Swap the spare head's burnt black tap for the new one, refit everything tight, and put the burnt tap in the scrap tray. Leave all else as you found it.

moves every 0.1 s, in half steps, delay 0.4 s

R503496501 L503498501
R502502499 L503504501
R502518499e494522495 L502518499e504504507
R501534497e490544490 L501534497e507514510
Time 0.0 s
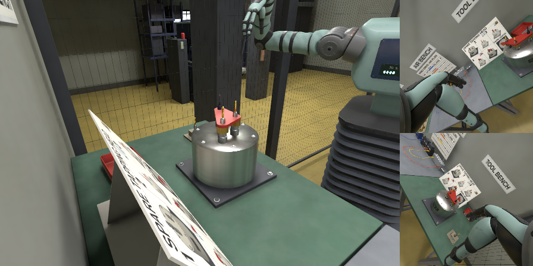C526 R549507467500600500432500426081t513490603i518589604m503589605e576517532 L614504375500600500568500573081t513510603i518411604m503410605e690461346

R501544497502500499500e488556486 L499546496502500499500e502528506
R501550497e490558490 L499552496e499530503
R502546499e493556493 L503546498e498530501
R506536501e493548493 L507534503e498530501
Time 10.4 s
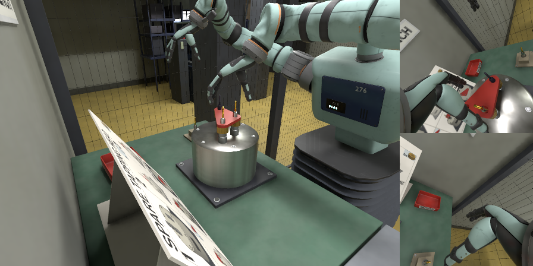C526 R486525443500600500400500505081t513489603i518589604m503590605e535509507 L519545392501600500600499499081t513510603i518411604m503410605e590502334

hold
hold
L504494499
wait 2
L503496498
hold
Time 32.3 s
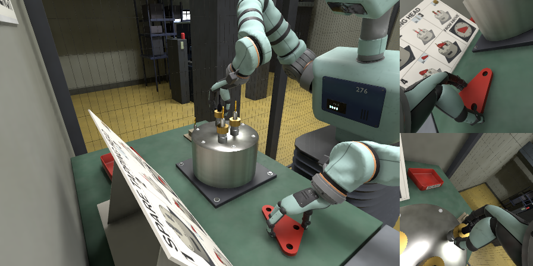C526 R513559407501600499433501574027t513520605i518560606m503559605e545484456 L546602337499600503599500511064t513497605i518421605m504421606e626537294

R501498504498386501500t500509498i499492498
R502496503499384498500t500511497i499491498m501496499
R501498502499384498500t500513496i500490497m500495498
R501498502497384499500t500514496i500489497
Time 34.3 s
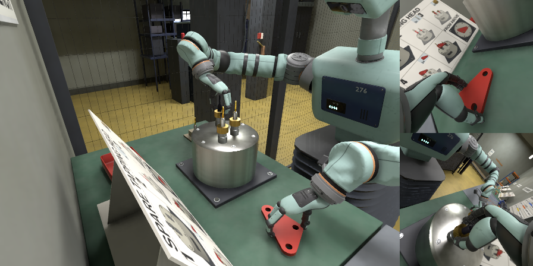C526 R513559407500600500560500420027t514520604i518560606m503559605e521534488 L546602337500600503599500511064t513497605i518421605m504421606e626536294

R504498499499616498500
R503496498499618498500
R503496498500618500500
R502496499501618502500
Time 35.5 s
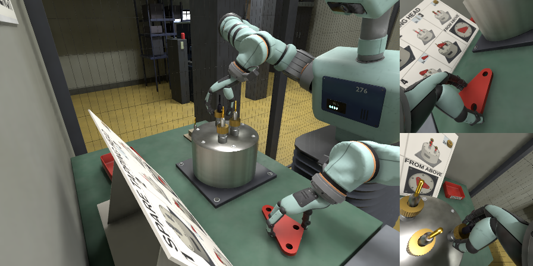C526 R513559407501600499407501538036t513515604i518564606m503564605e529502475 L546602337499600503599500511064t513497605i518421605m504421606e626537294

Rt500499500m500495500
R501496504t500504499i499494499m500498499
R501496502500472500500t500510497i499490498m500498498
R503498501500424500500t500512497
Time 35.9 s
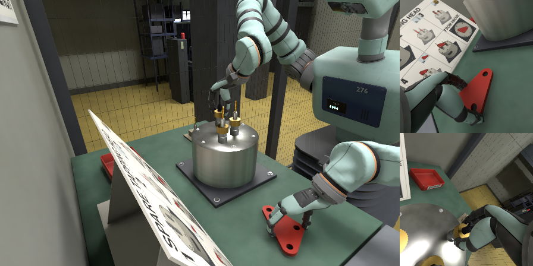C526 R513559407501600500433501574027t513520604i518560606m503559605e544484457 L546602337499600503599500511064t513497605i518421605m504421606e626537294

R502498503500394500500i500491498m500497499
R502498503500386500500t500511498i500490498m500496499
R502498503497384499500t501513497i499489497m501495499
R502496503497382499500t501514497i499488497
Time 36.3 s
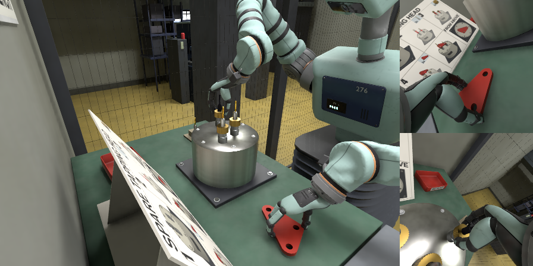C526 R513559407501600500422500562025t513521604i518558605m503558605e544484458 L546602337499600503599500511064t513497605i518421605m504421605e626536294

R502498503499382498500t501514496
R504498502499384498500
R504498502497384499500
R502498503497382499500
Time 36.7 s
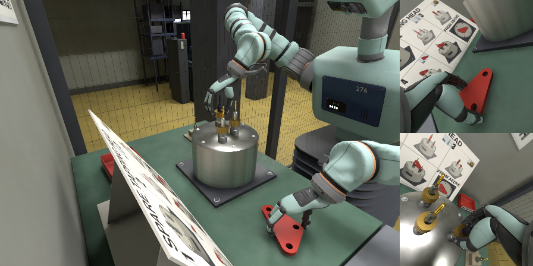C526 R513559407501600500400501490024t513521604i518558605m503558605e535494482 L546602337499600503599500511064t513497605i518421605m504421606e626536294

R501498502497382499500
R501498502499384498500
R501498502499384498500
R502498499498382497500
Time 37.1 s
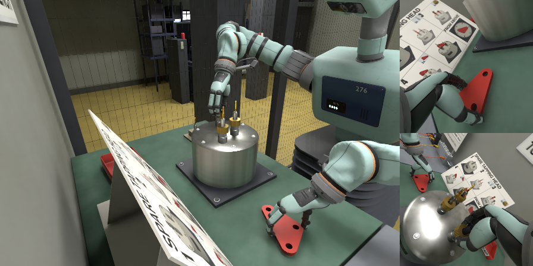C526 R513559407500600501455501411024t513522604i518558605m504558605e532508501 L546602337499600503599500511064t513497605i518421605m504421605e626536294

R504496499498396497500t500507499i500494499m500497499e462546419
R506496498501420497500t499500500i500501500m500501500e466580424
R504498499502478499500t500499500e477594462
R501500502500556500500i500503500m500503500
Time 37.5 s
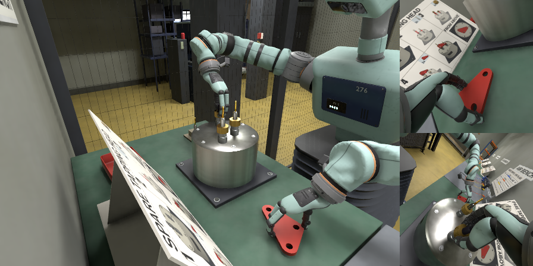C526 R513558408499600501541501409024t514522604i518558605m504558605e527518498 L546602337499600503599500511064t513497605i518421605m504421606e626536294

R502498503502602499500t499499499i500503500m500503500
R504496502500616500500t500498500i500503500m500503500
R503498501500618500500t500497500i500503500m500503500
R503498501499616498500i500503500
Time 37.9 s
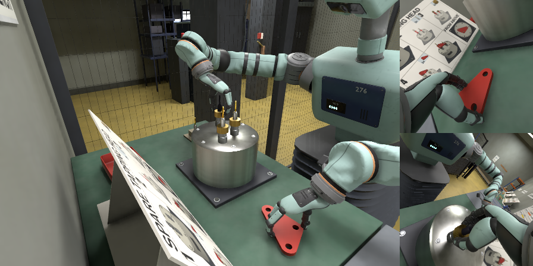C526 R513559407500600500569500428027t514519604i518559606m504559605e521533486 L546602337500600503599500511064t513497605i518421605m504421606e626536294

R502498499497616499500t499498500
R503496498498618501500m500501500
R504496499500618500500
R503496501500618500500t500499500
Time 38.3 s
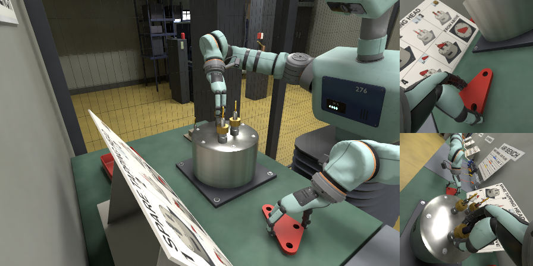C526 R513559408500600502490502401033t514517604i518563606m504562605e526529500 L546602337499600503599500511064t513497605i518421605m504421606e626536294

R503496501501618502500i500499500
R502496499501620502500 Lt503466495
R500496500502612503500
R503496501504600502500e532424401
